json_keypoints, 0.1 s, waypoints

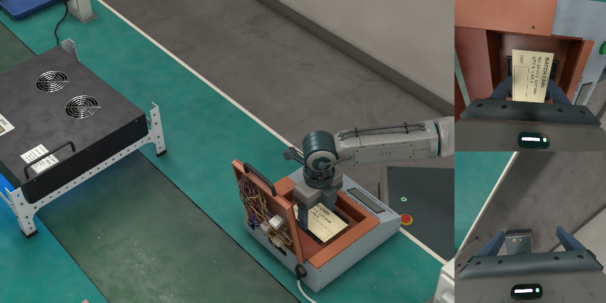R 725 -239 324, 0 0 -100, 0 -100 0, 110. L 482 545 85, 0 -1 -100, -70 -71 0, 75. Camera 488 1674 1394, 12 -71 -70, -99 -11 -6
{"right": {"points": [725.3, -238.8, 444.5, 725.0, -174.1, 324.3, 725.0, -304.1, 324.6]}, "left": {"points": [481.9, 545.4, 205.0, 448.8, 510.9, 85.1, 515.8, 578.4, 84.9]}}

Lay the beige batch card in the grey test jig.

{"right": {"points": [724.8, -239.0, 444.7, 724.6, -174.1, 324.6, 724.6, -304.1, 324.8]}, "left": {"points": [481.4, 545.3, 201.9, 444.6, 508.2, 82.0, 518.6, 581.4, 81.8]}}
